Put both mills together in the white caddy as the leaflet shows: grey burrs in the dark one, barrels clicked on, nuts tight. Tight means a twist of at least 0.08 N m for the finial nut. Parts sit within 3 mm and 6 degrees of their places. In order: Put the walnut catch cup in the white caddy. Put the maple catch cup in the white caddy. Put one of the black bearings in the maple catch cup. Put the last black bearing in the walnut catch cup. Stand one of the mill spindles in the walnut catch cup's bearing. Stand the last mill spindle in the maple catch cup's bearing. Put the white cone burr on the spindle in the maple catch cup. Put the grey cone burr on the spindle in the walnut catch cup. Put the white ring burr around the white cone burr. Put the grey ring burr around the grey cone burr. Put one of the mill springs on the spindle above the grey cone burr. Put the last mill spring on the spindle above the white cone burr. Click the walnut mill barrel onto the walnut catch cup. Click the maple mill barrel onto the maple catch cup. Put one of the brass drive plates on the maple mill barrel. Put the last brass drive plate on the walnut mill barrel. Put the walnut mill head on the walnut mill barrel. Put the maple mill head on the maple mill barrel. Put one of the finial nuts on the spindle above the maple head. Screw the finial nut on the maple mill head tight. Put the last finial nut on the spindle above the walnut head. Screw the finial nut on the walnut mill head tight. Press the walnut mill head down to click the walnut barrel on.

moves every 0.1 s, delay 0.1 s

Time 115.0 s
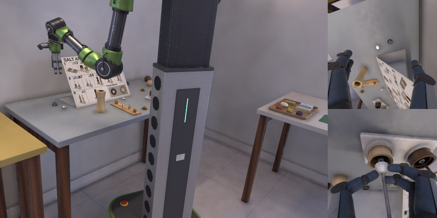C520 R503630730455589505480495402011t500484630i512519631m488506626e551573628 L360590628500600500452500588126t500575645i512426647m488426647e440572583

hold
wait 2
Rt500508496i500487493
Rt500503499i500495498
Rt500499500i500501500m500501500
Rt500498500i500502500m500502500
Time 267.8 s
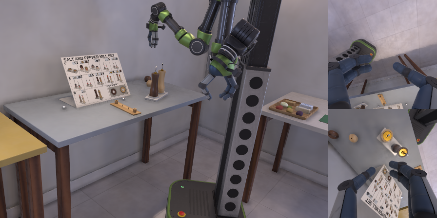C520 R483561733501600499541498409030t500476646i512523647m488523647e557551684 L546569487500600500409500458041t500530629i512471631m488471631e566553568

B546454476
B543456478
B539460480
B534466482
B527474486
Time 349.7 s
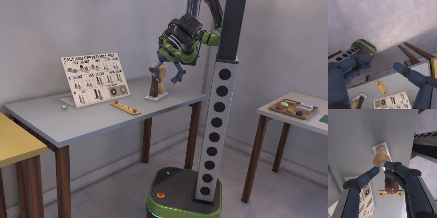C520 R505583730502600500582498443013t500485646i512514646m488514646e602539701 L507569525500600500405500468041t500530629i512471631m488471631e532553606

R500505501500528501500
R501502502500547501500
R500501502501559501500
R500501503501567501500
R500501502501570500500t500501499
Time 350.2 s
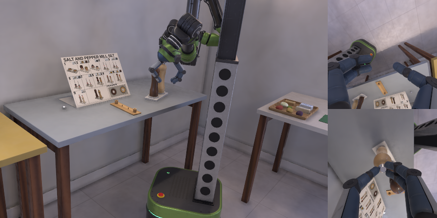C520 R505585730501600499559499419013t500484646i512514646m488514646e600540707 L507569525500600500405500468041t500530629i512471631m488471631e532553606

R500499501501563500500i500500501
R500496500501542499500
R500493500501513499500
R500494500500479499500
R501497500500453499500
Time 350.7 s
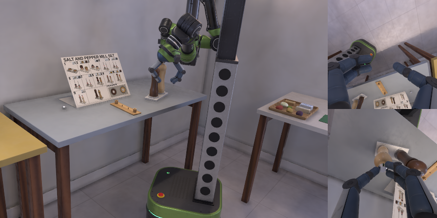C520 R505584730500600500490500400012t500485645i512514647m488515646e588546712 L506569525500600500405500468041t500530629i512471631m488471631e532553606

R501499500499438500500
R501499500500433500500
R500499500500434501500
R499500500500439502500
R498502501500458502500
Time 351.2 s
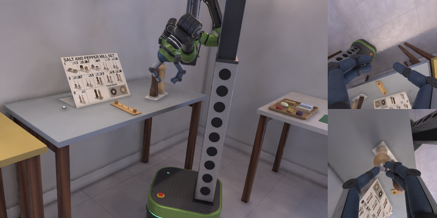C520 R506583730502600500564498423012t500485645i512514647m488514646e600540707 L507569525500600500405500468041t500530629i512471631m488471631e532553606

R498506501500480502500
R499506501500510501500
R500505501500534501500
R500501502500552501500
R500501502501563501500i500500499
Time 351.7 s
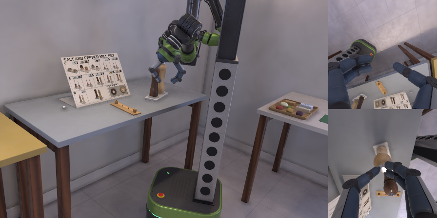C520 R505585730501600500579499438012t500485645i512514647m488515646e602539703 L506569525500600501405500468041t500530629i512471631m488471631e532553606

R500501502501568501500t500500501
R499500501501570500500
R499498501501557500500t500500501m500499500
R499494500501536499500
R500494500501503499500
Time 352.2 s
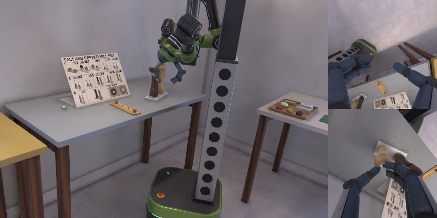C520 R505584730499600499501499400013t500485646i512514646m488515646e590545712 L506569525500600500405500468041t500530629i512471631m488471631e532553606

R500495500500470499500
R501498501500446500500
R501499501500435500500t500500499
R501499500500433501500
R500499500500435501500
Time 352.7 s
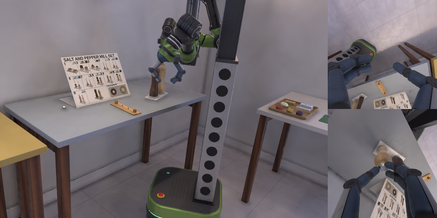C520 R505583730501600499536499407012t500485646i512514646m488514646e595543711 L506569525500600500405500468041t500530629i512471631m488471631e532553606

R499500500500445502500
R497503501500464502500
R498506501500489502500
R500506501500518501500
R501504501500540501500
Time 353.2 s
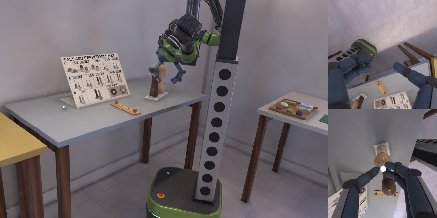C520 R505584730501600500586499449012t500485645i512514646m488514646e602538700 L507569525500600500405500468041t500530629i512471631m488471631e532553606

R501501502500556501500
R500501502501564501500i500500501
R500500502501569500500t500500501
R499500501501568500500
R500497501501552500500
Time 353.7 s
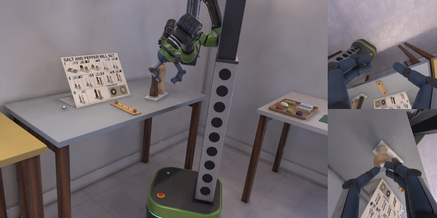C520 R505585730500600499532499405013t500484645i512514646m488514646e596543711 L507569525500600500405500468041t500530629i512471631m488471631e532553606

R500494501501528499500t500501500
R500494500501492499500
R500496500500462499500
R501498500500441500500
R501499500500433500500
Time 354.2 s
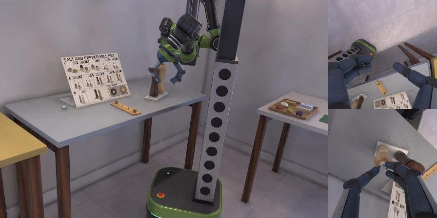C520 R505583730501600500505500400012t500485646i512514647m488514646e590545712 L506569525500600500405500468041t500530629i512471631m488471631e532553606

R500499500500433501500
R500499500500436501500
R498501501500450502500
R498504501500470503500
R498506501500499502500
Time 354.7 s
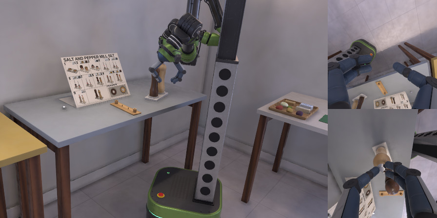C520 R505583730502600500582498442012t500485646i512514647m488514646e602539702 L507569525500600500405500468041t500530629i512471631m488471631e532553606

R501505501500526501500
R501503501500546500500
R501501502500559501500
R500501502501566501500
R500501502501570500500i500500499
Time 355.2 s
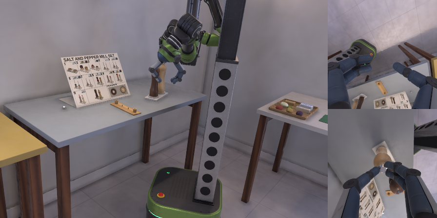C520 R505585730501600499560499420012t500485646i512514647m488514646e600540707 L507569525500600501405500468041t500530629i512471631m488471631e532553606

R499501501501565500500
R499501501501545499500
R500501501501524499500t500499499
hold
hold
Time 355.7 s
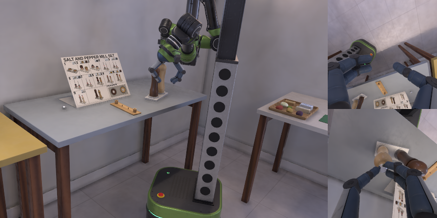C520 R505585730500600500489500401012t500485646i512514646m488514646e588546712 L506569525500600500405500468041t500530629i512471631m488471631e532553606

Ri500500501
Rm500500501
R500500500t500501501
R500498500
R500496500500499500500
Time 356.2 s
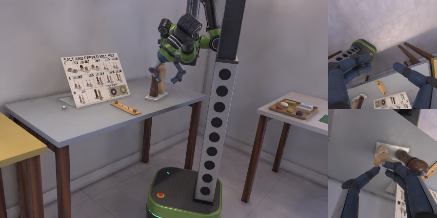C520 R505585730500600500487500401013t500484645i512514647m488514647e587547712 L506569525500600500405500468041t500530629i512471631m488471631e532553606

R500496501500484500500
R500497501500462500500
R500499500499444500500
R500499500499434500500
R500499500500434501500
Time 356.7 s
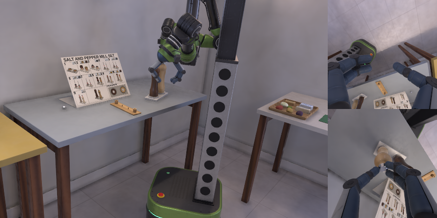C520 R505584730501600499529499404012t500485646i512514647m488514647e592544712 L506569525500600500405500468041t500530629i512471631m488471631e532553606

R500499500500436502500
R499500500500447502500
R498503500500465502500
R498505501500490502500
R500505501500518501500
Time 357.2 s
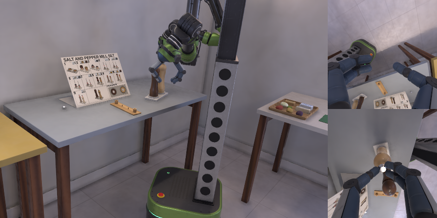C520 R505584730501600500586499450012t500485646i512514647m488514647e602538700 L507569525500600500405500468041t500530629i512471631m488471631e532553606

R501502501500540501500m500500499
R501501502500556501500
R500501502501565501500
R500501502501570500500
R499500501501569500500
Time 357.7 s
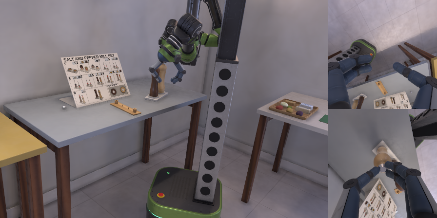C520 R505585730500600499541499409012t500485646i512514647m488514646e599541709 L507569525500600500405500468041t500530629i512471631m488471631e532553606

R499498501501552500500
R500496501501527499500
R500496501501492499500t500500499i500500499
R501497501500462499500
R501499500500442500500
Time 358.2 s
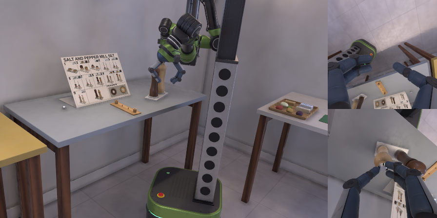C520 R505584731500600500498500400012t500485645i512514647m488514646e588546712 L506569525500600500405500468041t500530629i512471631m488471631e532553606

R501499500500434500500
R500499500500433501500
R499499500500436501500t500500501i500500501
R498501500500450502500
R498503500500470503500
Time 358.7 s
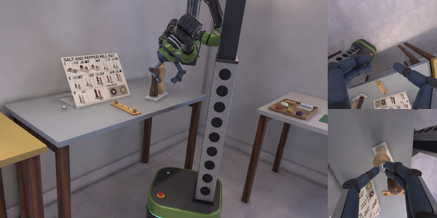C520 R505584730503600500578498437013t500485645i512514646m488514646e601540705 L507569525500600500405500468041t500530629i512471631m488471631e532553606

R499504501500498502500
R501504501500526501500
R501502502500546500500
R500501502500559501500
R500501502501566501500
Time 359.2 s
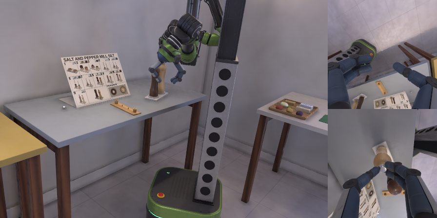C520 R505585730501600500567499426012t500485646i512514647m488514646e602539704 L507569525500600501405500468041t500530629i512471631m488471631e532553606

R500501502501570500500
R500500501501565500500
R499497501501545500500
R499496500501518499500m500499501
R500496501500482499500t500500499i500500499
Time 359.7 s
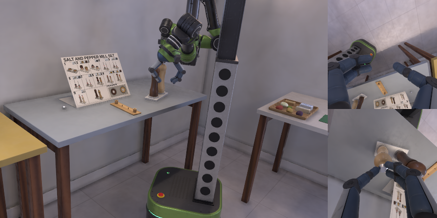C520 R505584730499600500491500400013t500485646i512514647m488514646e589546712 L506569525500600500405500468041t500530629i512471631m488471631e532553606

R500498501500455499500
R501499500500438500500
R501499500500433501500m500500499
R501499499500434501500
R499499500500439502500t500500501i500500501
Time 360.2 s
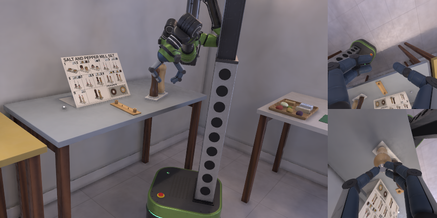C520 R505584730502600499555498417012t500485645i512514646m488513647e597542710 L507569525500600500405500468041t500530629i512471631m488471631e532553606

R498501500500456502500
R498504501500477502500
R499505501500507501500
R500503501500532501500
R500501502500551501500
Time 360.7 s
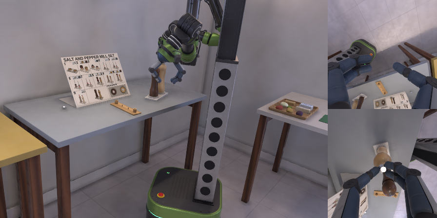C520 R505585730501600500583499444012t500485646i512514647m488514646e602538700 L506569524500600501405500468041t500530629i512471631m488471631e532553606

R500501502501562501500
R500501502501568501500
R500501502501571500500
R500499501501560500500t500500499
R499496501501539499500
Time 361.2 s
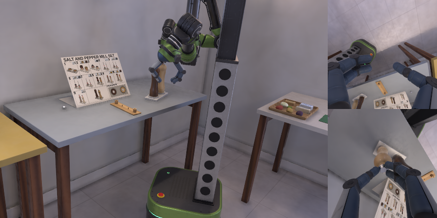C520 R505585730500600499511499401013t500484646i512514647m488515646e594544711 L507569525500600500405500468041t500530629i512471631m488471631e532553606

R500496500501506499500t500501499m500499500
R500496501500473499500
R501498501500448500500
R501499500500436500500t500500501
R500499500500434501500
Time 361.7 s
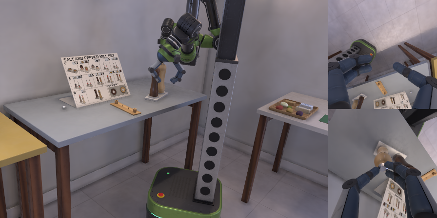C520 R505584731501600499525499403012t500485645i512514647m488514646e592545712 L506569525500600500405500468041t500530629i512471631m488471631e532553606

R500499499500436501500
R499500500500443502500
R498502501500461502500
R498504501500484502500
R499504501500513501500
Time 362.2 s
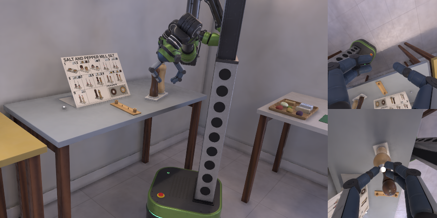C520 R505584730501600500586499449012t500485646i512514647m488514646e602538701 L507569525500600500405500468041t500530629i512471631m488471631e532553606

R501503501500536501500
R501501502500553501500
R500501502501563501500t500500499
R499501502501569501500
R499501502501571500500
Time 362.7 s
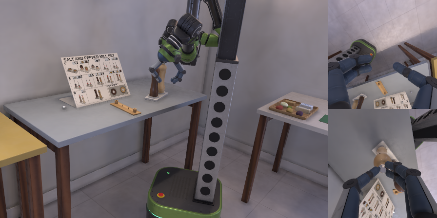C520 R505585730500600499545499411013t500485645i512514647m488514646e599541708 L507569525500600500405500468041t500530629i512471631m488471631e532553606

R499500501501556500500
R500500501501534499500t500501500
hold
hold
hold
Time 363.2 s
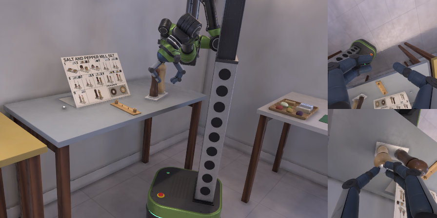C520 R505585730500600500487500401013t500484645i512514647m488514646e587546712 L506569525500600500405500468041t500530629i512471631m488471631e532553606

Rt500501500
Ri500501499
R500500501
R499498501
R499496501500494500500
R499497501500474500500t500501500i500500501
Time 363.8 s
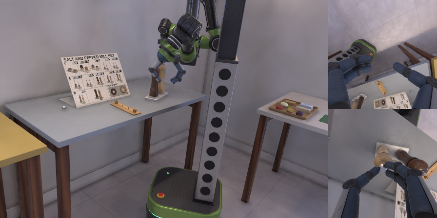C520 R505584731500600500487500401013t500485645i512514646m488514647e587547712 L506569525500600500405500468041t500530629i512471631m488471631e532553606

R500498500500453500500
R500499500500438500500
R501499500500433501500t500499500
R500499500500434501500
R500500499500439502500
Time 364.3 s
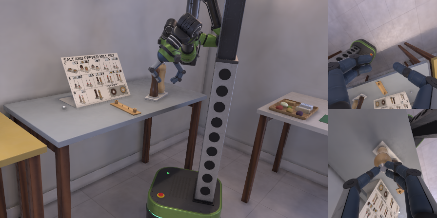C520 R505584731502600500555498416012t500485645i512514647m488514646e597542710 L507569525500600500405500468041t500530629i512471631m488471631e532553606

R499502500500455502500
R498505501500476502500
R499505501500505502500
R500503501500530501500
R501502501500549501500
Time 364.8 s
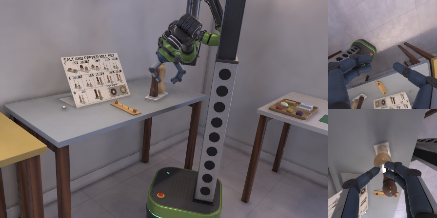C520 R505585730501600500584500445013t500484645i512514647m488514646e602538700 L506569524500600501405500468041t500530629i512471631m488471631e532553606

R500501502500561500500t500501500
R500501502501568500500
R500501502501571500500
R500500501501562500500
R500497501501541500500
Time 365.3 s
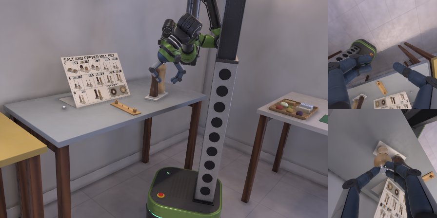C520 R505585731500600499513499401013t500485645i512514647m488514647e594544711 L507569525500600500405500468041t500530629i512471631m488471631e532553606

R500496501501510499500
R500496500500476499500i500499499
R500498500500451500500
R501499500500437500500i500499500
R500499500500433501500
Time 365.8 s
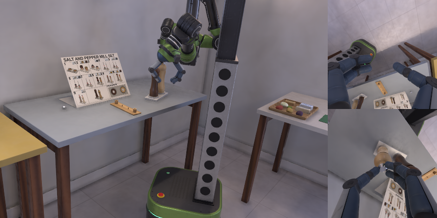C520 R505584731501600499523499403012t500485645i512513646m488514647e591545712 L506569525500600500405500468041t500530629i512471631m488471631e532553606

R500499500500435501500i500501500
R499500500500442502500
R498502501500460502500
R498505501500481502500
R499504501500510501500
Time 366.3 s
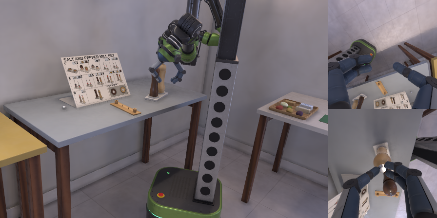C520 R505584730501600500586499448012t500485645i512514646m488514647e602539701 L507569525500600500405500468041t500530629i512471631m488471631e532553606

R501503501500534501500t500499500
R501501501500552501500
R500501502501563501500
R499501502501569500500i500500501
R499501502501571500500
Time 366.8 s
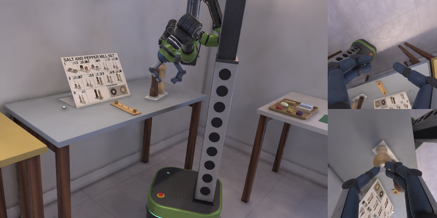C520 R505585730500600499547499411013t500484645i512514646m488514647e599541708 L507569525500600500405500468041t500530629i512471631m488471631e532553606

R500499501501558500500t500501501
R500496501501536500500
R500496501501503499500i500499500
R500497501500470499500t500501500
R501499500500447499500
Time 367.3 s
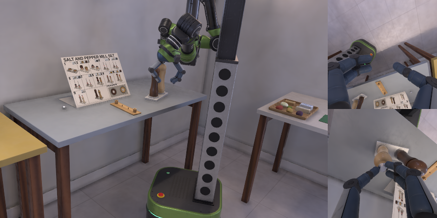C520 R505584731500600500495500400012t500485646i512514647m488514647e588546712 L506569525500600500405500468041t500530629i512471631m488471631e532553606

R501499500500435500500
R500499500500434501500
R500499500500436502500
R499500500500445502500
R498503500500463502500
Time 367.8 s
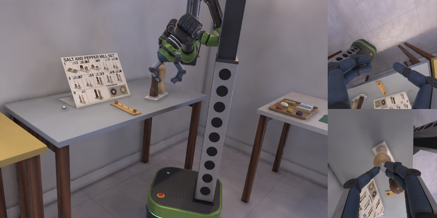C520 R505584730502600499574498433012t500485646i512514647m488514647e600540706 L507569525500600500405500468041t500530629i512471631m488471631e532553606

R498505501500487502500t500500499
R500504501500516501500
R501502501500538501500
R501502501500555501500i500501500
R500501502501564501500
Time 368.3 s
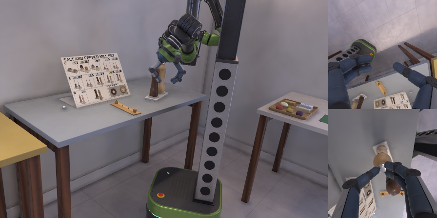C520 R505585730501600499572499431012t500485645i512513647m488514646e602539703 L507569525500600501405500468041t500530629i512471631m488471631e532553606

R500501502501569500500
R499501502501570500500
R499499501501554500500
R500496501
R500496501501496499500
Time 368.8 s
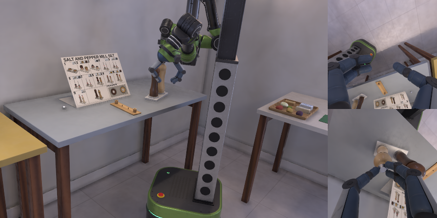C520 R505585730499600499494499400013t500485645i512514647m488514647e589546712 L506569525500600500405500468041t500530629i512471631m488471631e532553606

R500497501501465499500
R500499500500443499500
R500499500500434500500
R500499500500433501500
R500499500500436502500
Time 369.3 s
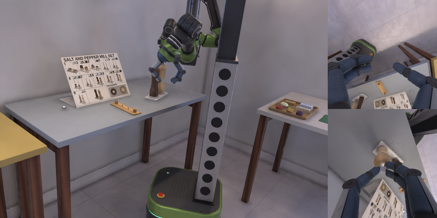C520 R505584730502600499549498413012t500485645i512514647m488514646e595543710 L507569525500600500405500468041t500530629i512471631m488471631e532553606

R499500500500448502500
R498503501500468503500
R499505501500495502500
R501504501500523501500
R501502501500544500500
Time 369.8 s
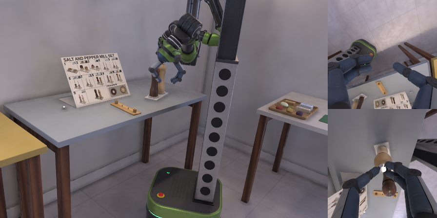C520 R505585730501600500585500447012t500485645i512514647m488514646e602538700 L507569525500600500405500468041t500530629i512471631m488471631e532553606

R500501502500559500500
R500501503501566501500t500500501
R500501502501570501500i500499500
R500501502502566500500
R499501501501548500500
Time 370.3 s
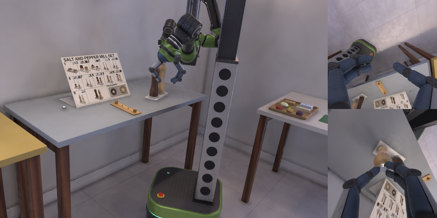C520 R505585730500600499519499402012t500485646i512514647m488514646e595543711 L507569525500600500405500468041t500530629i512471631m488471631e532553606

hold
hold
hold
hold
R501501501500501499500
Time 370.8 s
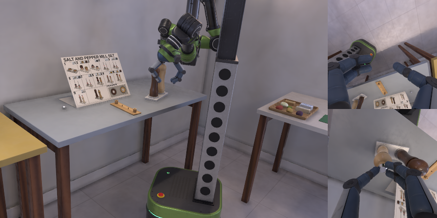C520 R505585731500600500487500401013t500485646i512514647m488514646e587547712 L506569525500600500405500468041t500530629i512471631m488471631e532553606

Rm500500501
R501500501
R501497500
R500496500500487500500t500501499
R500497500500465500500
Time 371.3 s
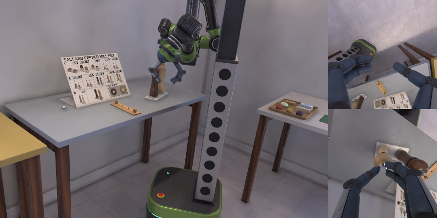C520 R505585730501600500487500401013t500485646i512514647m488514647e587547712 L506569525500600500405500468041t500530629i512471631m488471631e532553606

R500498501500445500500t500500499m500500499
R501499500500435500500
R500499500500434501500
R500499500500436502500t500500501
R499500500500445502500
